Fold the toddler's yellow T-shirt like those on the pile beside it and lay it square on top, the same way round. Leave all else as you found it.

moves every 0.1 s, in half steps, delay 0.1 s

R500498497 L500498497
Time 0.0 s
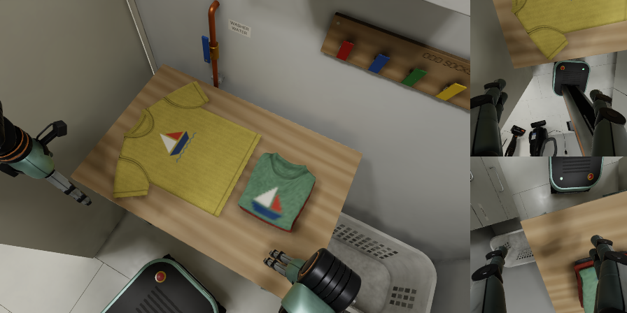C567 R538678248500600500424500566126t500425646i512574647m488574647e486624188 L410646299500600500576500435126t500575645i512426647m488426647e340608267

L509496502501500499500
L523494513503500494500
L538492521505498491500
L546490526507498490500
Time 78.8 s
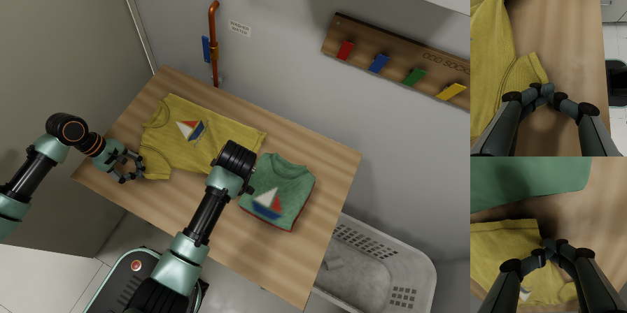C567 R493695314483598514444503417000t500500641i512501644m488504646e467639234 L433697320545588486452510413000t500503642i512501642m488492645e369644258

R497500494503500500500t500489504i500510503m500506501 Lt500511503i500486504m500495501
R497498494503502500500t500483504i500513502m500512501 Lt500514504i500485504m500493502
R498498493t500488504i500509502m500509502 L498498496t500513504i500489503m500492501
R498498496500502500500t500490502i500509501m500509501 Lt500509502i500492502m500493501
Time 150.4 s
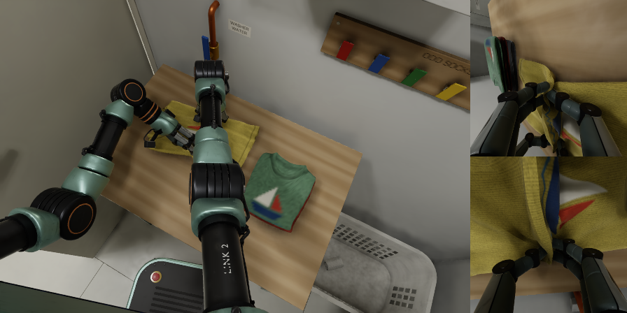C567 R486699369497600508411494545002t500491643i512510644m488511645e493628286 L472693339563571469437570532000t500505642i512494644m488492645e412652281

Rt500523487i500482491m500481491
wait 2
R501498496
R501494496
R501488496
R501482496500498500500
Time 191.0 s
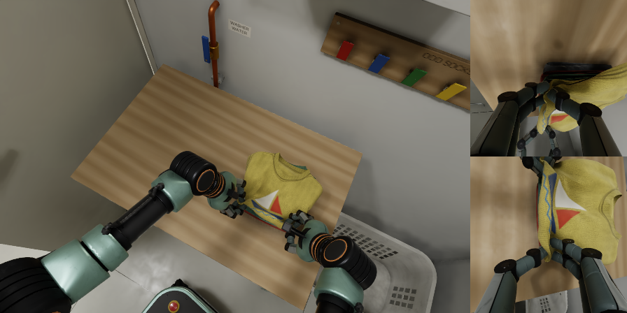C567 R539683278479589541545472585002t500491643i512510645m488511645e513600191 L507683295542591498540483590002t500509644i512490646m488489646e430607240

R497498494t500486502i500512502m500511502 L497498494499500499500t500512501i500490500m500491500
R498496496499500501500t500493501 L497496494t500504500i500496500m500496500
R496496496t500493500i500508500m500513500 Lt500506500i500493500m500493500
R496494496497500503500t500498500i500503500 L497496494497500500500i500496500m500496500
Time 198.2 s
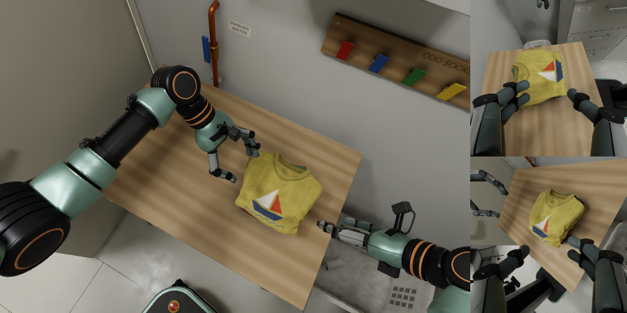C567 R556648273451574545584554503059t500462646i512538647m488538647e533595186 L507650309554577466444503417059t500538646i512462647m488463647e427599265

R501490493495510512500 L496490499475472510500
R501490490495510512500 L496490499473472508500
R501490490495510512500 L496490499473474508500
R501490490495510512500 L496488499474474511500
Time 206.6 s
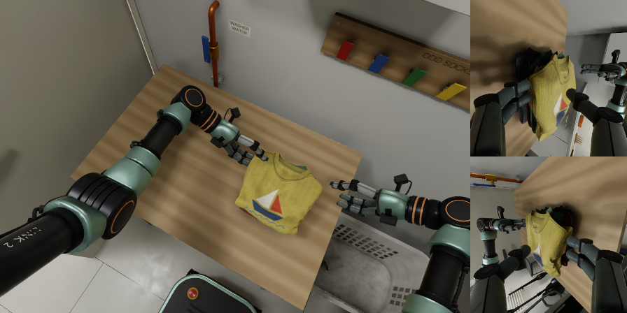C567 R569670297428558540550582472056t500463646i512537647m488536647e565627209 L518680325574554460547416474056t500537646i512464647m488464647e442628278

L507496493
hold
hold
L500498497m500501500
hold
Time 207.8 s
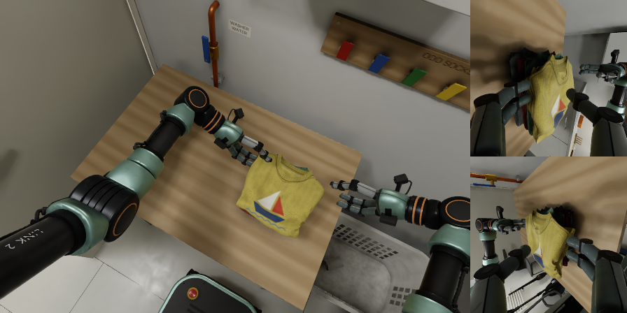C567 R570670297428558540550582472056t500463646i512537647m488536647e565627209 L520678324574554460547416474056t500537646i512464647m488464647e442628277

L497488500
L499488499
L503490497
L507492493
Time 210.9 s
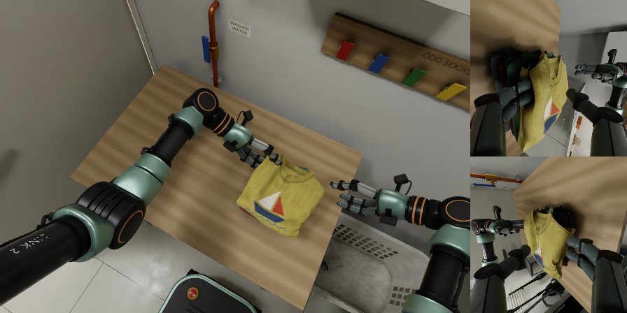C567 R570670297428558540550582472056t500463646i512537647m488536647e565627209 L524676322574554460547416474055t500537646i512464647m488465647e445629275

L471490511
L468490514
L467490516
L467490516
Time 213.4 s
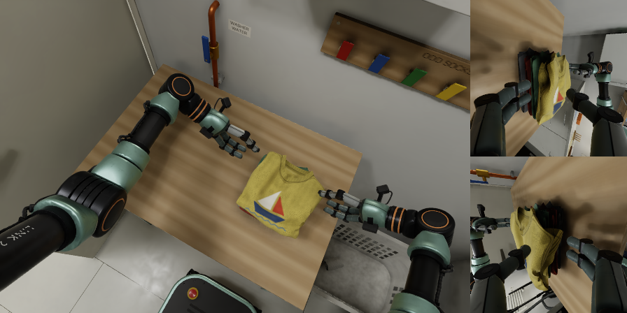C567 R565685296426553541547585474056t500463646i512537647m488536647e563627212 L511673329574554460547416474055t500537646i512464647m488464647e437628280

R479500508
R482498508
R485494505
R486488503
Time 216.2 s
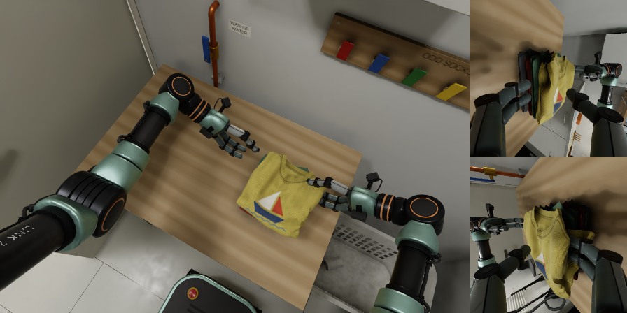C567 R557676301426553541547585474056t500463646i512537647m488536647e558630211 L511673329574554460547416474055t500537646i512464647m488464647e437628280

R525504479
R526506480
R526506480
R523506481
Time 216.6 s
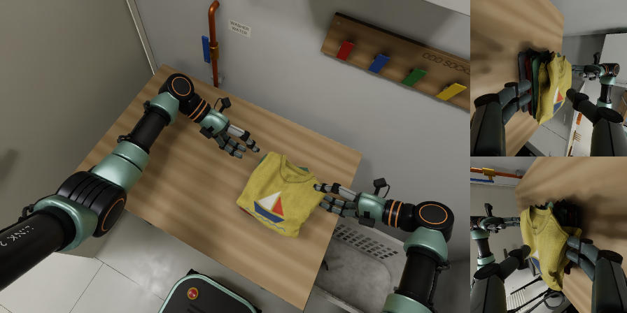C567 R563678297426553541547585474056t500463646i512537647m488536647e561629209 L511673329574554460547416474055t500537646i512464647m488464647e437628280

R514516485
R504526490
R498532493
R498532493
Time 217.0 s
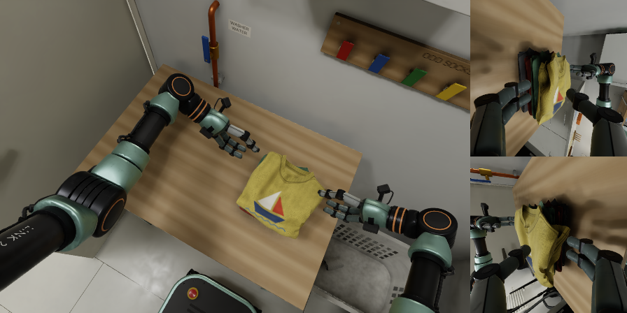C567 R564683295426553541547585474056t500463646i512537647m488536647e563628209 L511673329574554460547416474055t500537646i512464647m488464647e437628280

R498532493
R498528493
R493522496
R487512502
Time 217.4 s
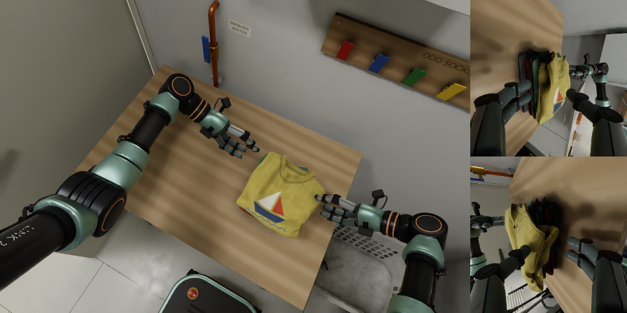C567 R564689294426553541547585474056t500463646i512537647m488536647e563627211 L511673329574554460547416474055t500537646i512464647m488464647e437628280

R485508505
R483506506
R483502506
R483498506
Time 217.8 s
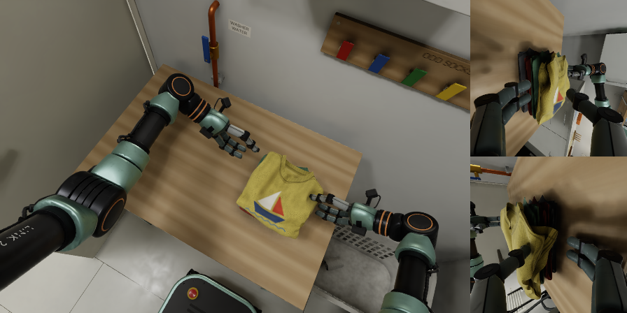C567 R561691296426553541547585474056t500463646i512537647m488536647e562627213 L511673329574554460547416474055t500537646i512464647m488464647e437628280

R482498505
R480498507
R480498507t500500499
R483496506
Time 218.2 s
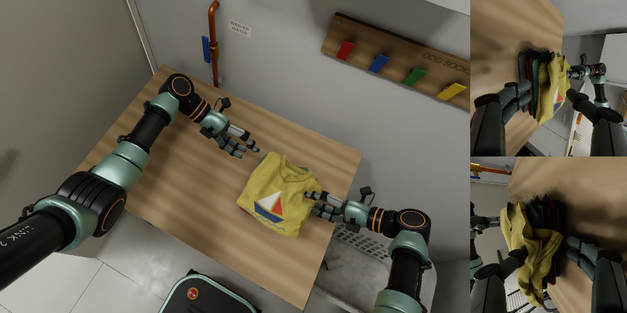C567 R558691298426553541547585474056t500463646i512537647m488536647e559628213 L511673329574554460547416474055t500537646i512464647m488464647e437628280

R489488503
R493480499
R497476497
R499476499
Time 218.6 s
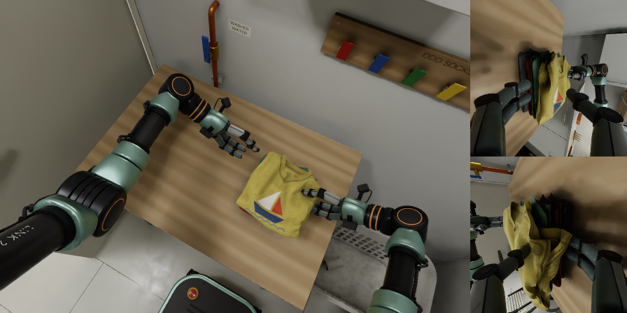C567 R556688298426553541547585474056t500463645i512537647m488536647e558629212 L511673329574554460547416474055t500537646i512464647m488464647e437628280

R500476497
R497476497
R499476499
R499474499
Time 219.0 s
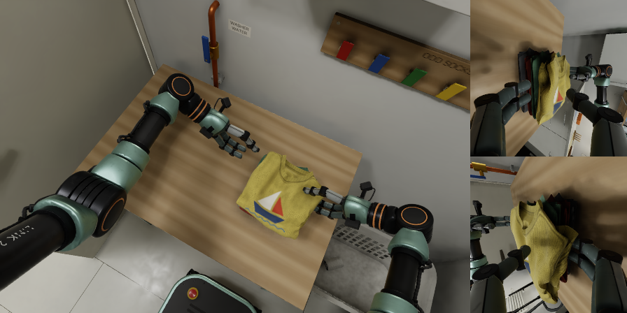C567 R556684298426554541547584474056t500463645i512537647m488536647e557631210 L511673329574554460547416474055t500537646i512464647m488464647e437628280

R500476497
R500476497
R499476499
R499476499
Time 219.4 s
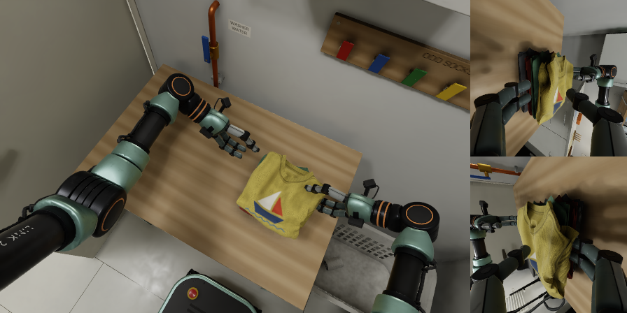C567 R556679298426553541547585474056t500463645i512537647m488536647e557631208 L511673329574554460547416474055t500537646i512464647m488464647e437628280

R497484497
hold
hold
hold
hold
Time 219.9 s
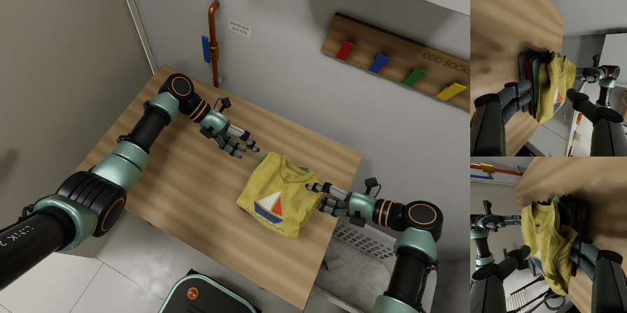C567 R556677298426553541547585474056t500463645i512537647m488536647e557632208 L511673329574554460547416474055t500537646i512464647m488464647e437628280

hold
R497494503
R495490506
R493488507
R492488506
R492490506
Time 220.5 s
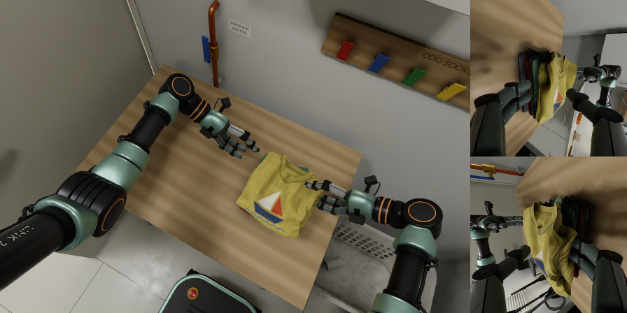C567 R555676300426553541547585474056t500463645i512537647m488536647e556631209 L511673329574554460547416474055t500537646i512464647m488464647e437628280

R490496505
R489498506
R489498506
R489496506
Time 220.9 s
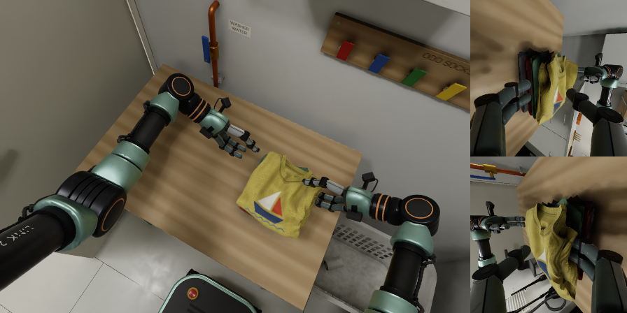C567 R553675302426553541547585474056t500463645i512537647m488536647e555631210 L511673329574554460547416474055t500537646i512464647m488464647e437628280

R490498505
R490496505
R489496503
hold
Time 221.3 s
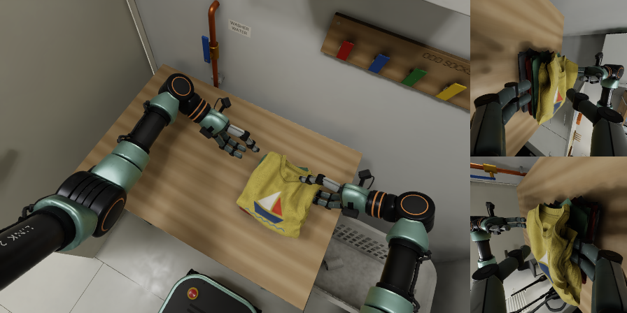C567 R551675303426553541547585474056t500463645i512537647m488536647e554631211 L511673329574554460547416474055t500537646i512464647m488464647e437628280

R496500499
hold
hold
hold
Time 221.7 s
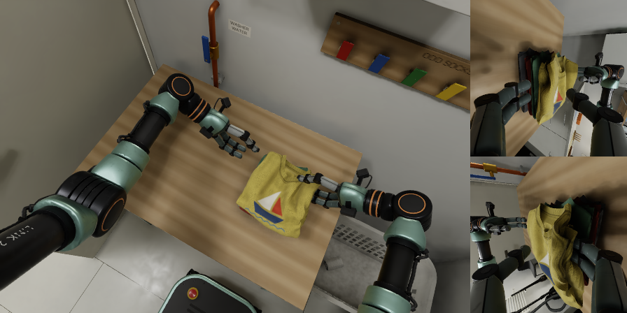C567 R551675303426553541547585474056t500463645i512537647m488536647e554631211 L511673329574554460547416474055t500537646i512464647m488464647e437628280

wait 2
R503494497
R506490497
R507486498
R507486498
R507488498
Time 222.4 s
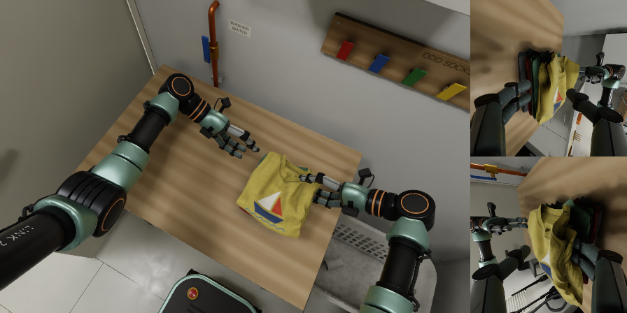C567 R552674303426553541547585474056t500463645i512537647m488536647e555631211 L511673329574554460547416474055t500537646i512464647m488464647e437628280

R506490497
R499492501
R492494506
R488496508
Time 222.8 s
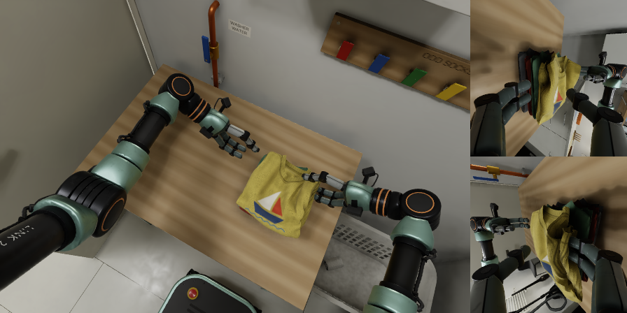C567 R552672304426553541547585474056t500463645i512537647m488536647e555631212 L511673329574554460547416474055t500537646i512464647m488464647e437628280

R486496506
R490496505
hold
R500498497
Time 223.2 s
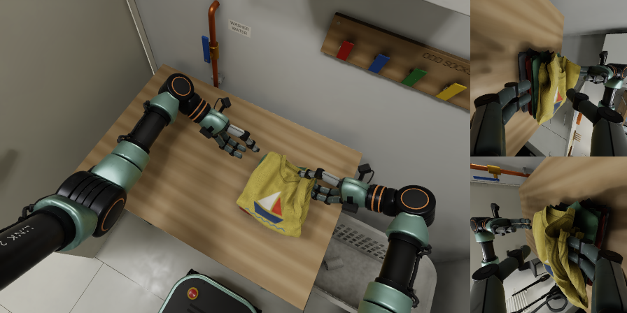C567 R550672305426553541547585474056t500463645i512537647m488536647e554630213 L511673329574554460547416474055t500537646i512464647m488464647e437628280

hold
hold
R497502500
R494506500
R493508502
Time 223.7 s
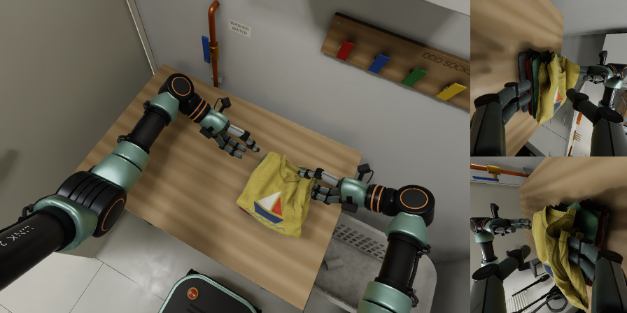C567 R550673306426553541547585474056t500463645i512537647m488536647e553630213 L511673329574554460547416474055t500537646i512464647m488464647e437628280

R492508500
R490506502
R489504503
R487504505
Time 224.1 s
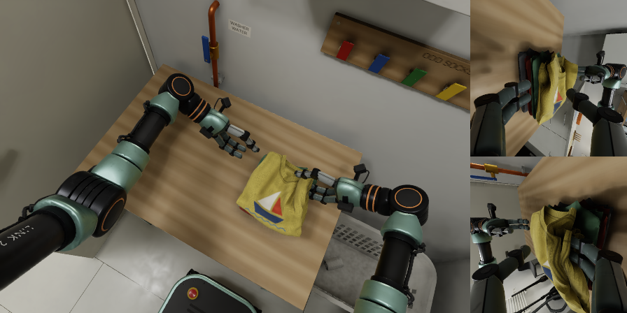C567 R548675306426553541547585474056t500463645i512536647m488536647e552630214 L511673329574554460547416474055t500537646i512464647m488464647e437628280

R489502503
R493500502
hold
hold
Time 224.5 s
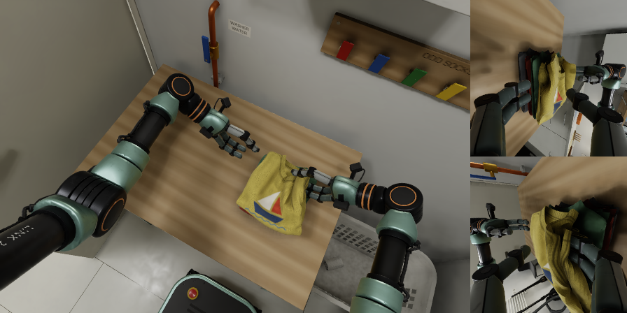C567 R547675307426553541547585474056t500463645i512536647m488536647e552630214 L511673329574554460547416474055t500537646i512464647m488464647e437628280

hold
R503498494
R507498493
R511498491
R512496492
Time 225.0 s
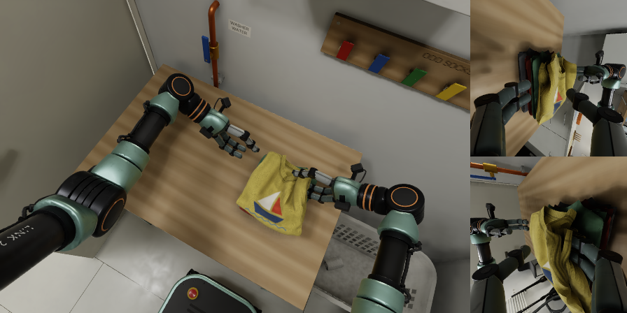C567 R548675306426553541547585474056t500463645i512536647m488536647e552630214 L511673329574554460547416474055t500537646i512464647m488464647e437628280

R515496489
R521496486
R526496483
R526496483
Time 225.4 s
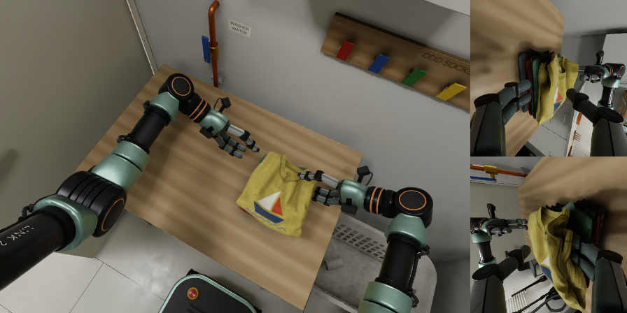C567 R553675304426553541547585474056t500463645i512536647m488536647e555630212 L511673329574554460547416474055t500537646i512464647m488464647e437628280

R525496485
R525496485
R525496485
R525496485
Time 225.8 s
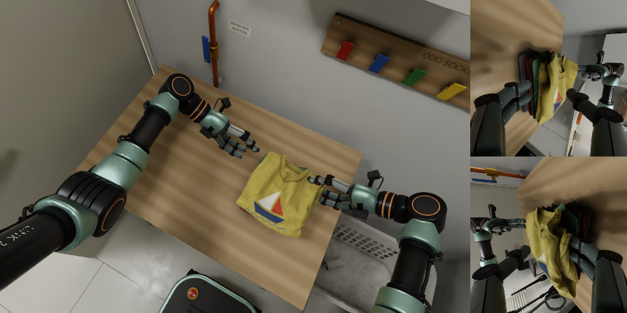C567 R559674301426553541547585474056t500463645i512536647m488536647e558629211 L511673329574554460547416474055t500537646i512464647m488464647e437628280

R525496485
R525496485
R525496485
R523496486
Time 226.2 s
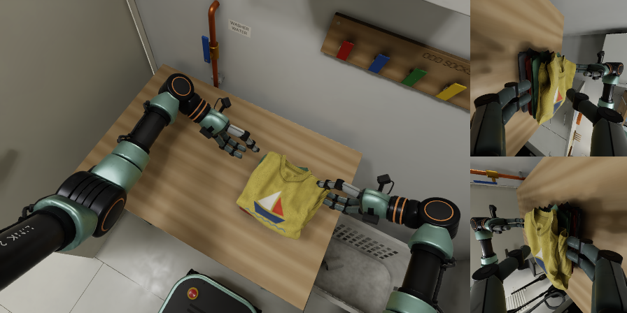C567 R563674299426553541547585474056t500463645i512536647m488536647e562629210 L511673329574554460547416474055t500537646i512464647m488464647e437628280

R514496491
hold
hold
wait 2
R500498497
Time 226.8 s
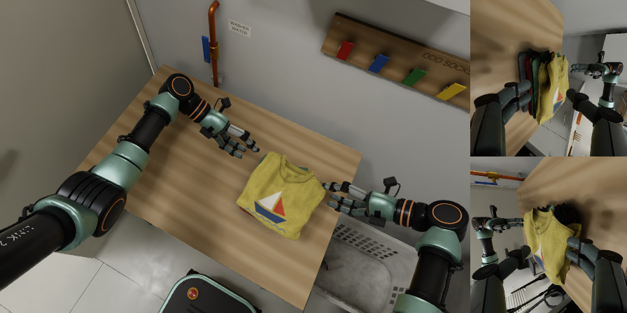C567 R565674298426553541547585474056t500463645i512536647m488536647e563628209 L511673329574554460547416474055t500537646i512464647m488464647e437628280

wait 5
R500498497i500499500m500499500 Lt500499500i500501500m500501500
R505502494t500503500i500497499m500498500 L501494499506500508500t500497499i500502500m500502500
R511506488499500499500t500510499i500492499m500492499 L506492500509500517500t500493498i500505499m500505499
R515506487t500504501i500495500m500495500 L507490501512498522500t500496500i500502500m500503500
R516508485500500497500t500504500i500496500 L507490501514498523500t500492499i500507499m500507499
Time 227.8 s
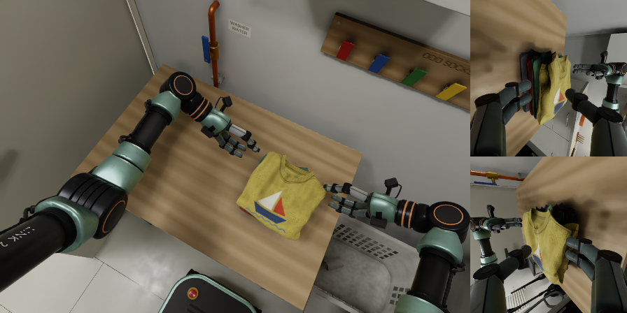C567 R568675296426554541547584474044t500469645i512531646m488531646e564628209 L512672329569563464554422469047t500532645i512468646m488468646e438629278

R515508487500500497500t500513497i500489498m500489498 L508490500512500525500t500499500i500501500m500501500
R512510487498500496500t500505500i500495500m500495500 L507490498511500524500t500501500i500502500m500501500
R512510490t500503500i500496500m500496500 L507490501512500522500t500503501
R511510491498500496500t500503500i500497500m500497500 L507492501512500522500t500501501i500499501
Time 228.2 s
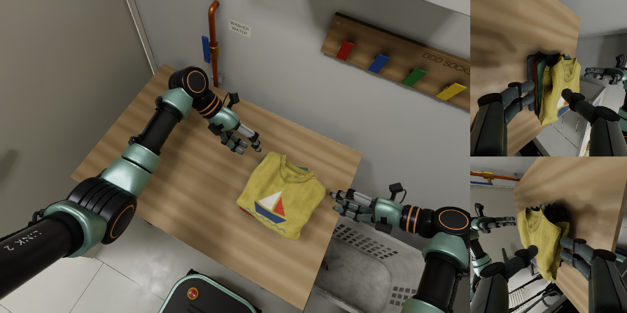C567 R570677294427556540549583473031t500476644i512525646m488524646e566627208 L513671330559575469565434464043t500530645i512470646m488470646e443629276

R511510491t500514496i500489497m500489497 L508490500514500523500t500496500i500502500m500502500
R512512490498500496500t500503501i500496501m500496501 L507490498512500525500t500498500
R512512490t500501502i500497501m500498501 L507490501512500525500t500493498i500506499m500505499
R511510488497500497500t500499503i500499502m500499502 L507492501512500522500t500499500i500503500m500502500
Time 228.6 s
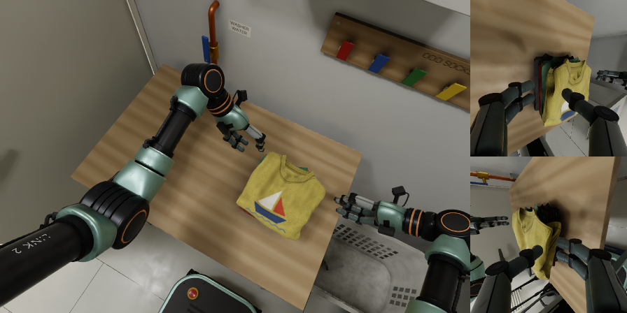C567 R574681292429558540551582472021t500481644i512519646m488519646e567626208 L515670330543587478577451458039t500528645i512472646m488472646e450628274

R511510491497500497500t500503501i500496500m500496500 L507492501512500522500t500496500i500502500m500502500
R511510491498500496500t500505500i500495500m500495500 L506492500512500522500t500491498i500506499m500506499
R512510490498500496500t500505500i500495500m500495500 L508492500514500523500t500499500i500501500m500501500
R511510488498500496500t500505500i500495500m500496500 L508492500512500525500t500494498i500506499m500506499
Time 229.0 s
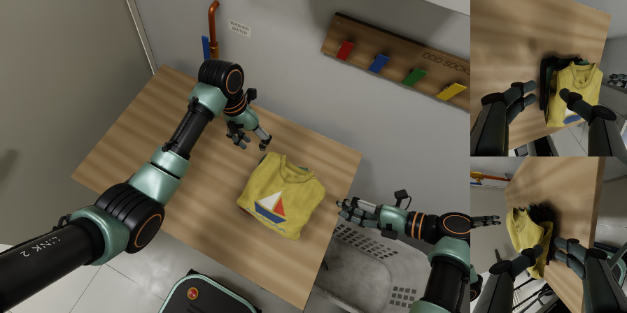C567 R576683291430560539552580471014t500485645i512515646m488516646e568626208 L516669331531594485582466455029t500522644i512476646m488475646e458626272

R512510490t500505500i500495500m500495500 L508490500512500525500t500502501i500499501m500499501
R511510491498500496500t500505500i500495500m500495500 L506492500512500522500t500496500i500503500m500503500
R505504494t500505500i500495500m500495500 L503496497t500504502i500498501m500499501
R498500496t500505500i500495500m500495500 L499496499503500506500
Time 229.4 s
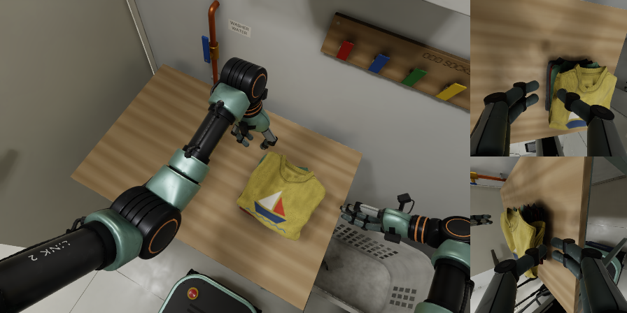C567 R579686289431562538554579470003t500490645i512510647m488511647e569625208 L518668331515599493586483452026t500521644i512478646m488477646e464623270

Ri500495500m500495500
Rt500503499i500497499m500498499
Rt500511494i500491496m500492496
Rt500520488i500484492m500485492
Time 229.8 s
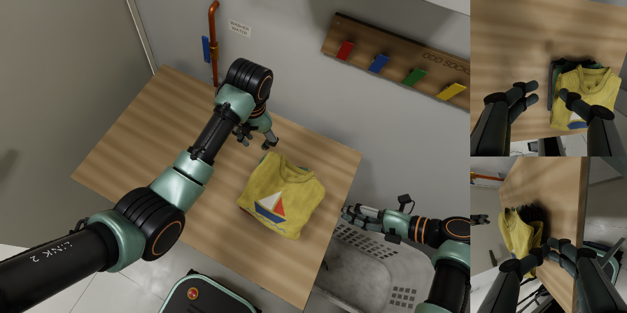C567 R579686289431562538555578470000t500495645i512505646m488506646e569625208 L517668332514599494587485452031t500524645i512476646m488477646e465623270

Rt500522487i500483491m500483492
Rt500514492i500489494m500489495 L499498499
Rt500507497i500494497m500495498
Rt500499500i500499500m500500501
Rt500498501i500501501m500502501
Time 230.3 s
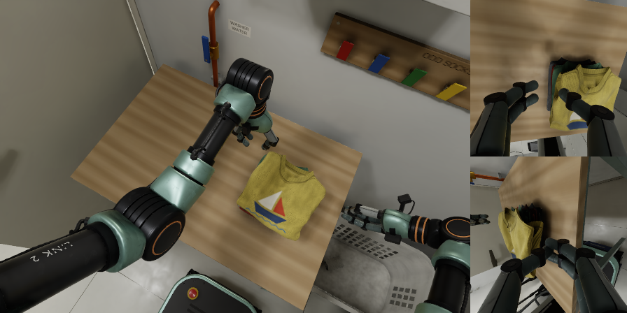C567 R579686289431562538554578470000t500498644i512503645m488504645e569625208 L518668332514599494587485452031t500524646i512476646m488477646e465623270

hold
R496498499
R494498500 B500499500
R493496502 B500497500
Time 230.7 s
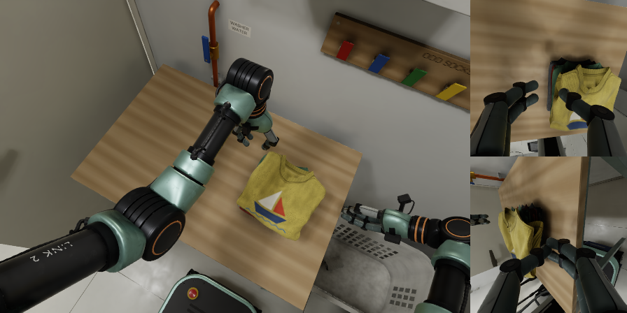C567 R578686289431562538554578470000t500496644i512505646m488505646e569625208 L518668331514599494587485452031t500524646i512476646m488477646e465623270

R492496503 B500496500
R489498503 B500494500
R487498505 B499493500
R485498508m500499500 B499492500
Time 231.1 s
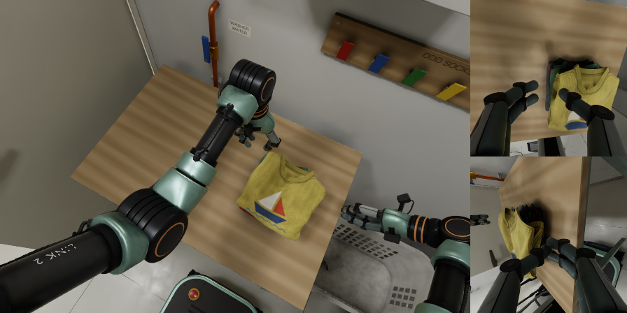C567 R579686289431562538554578470000t500496644i512505646m488505646e570626208 L520668330514599494587485452031t500524646i512476646m488477646e467623269

R483496509 B499491500
R481496509 B499490500
R478496512 B499488500
R478498512 B499487499
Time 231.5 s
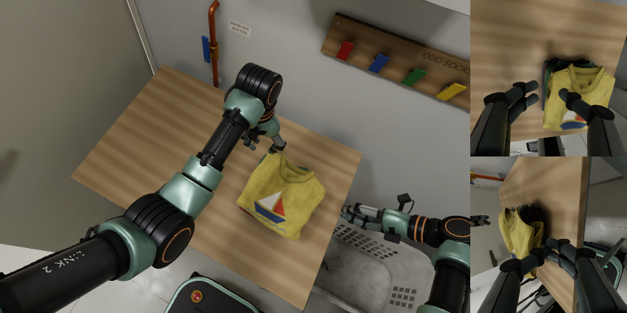C567 R578686289431562538555578470000t500496644i512505646m488505646e571626206 L523668328514599494587485452031t500524646i512476646m488477646e470623266

R477498514 B498486499
R475498515 B498486500
R472496515 B498485500
R472496515 B499485500
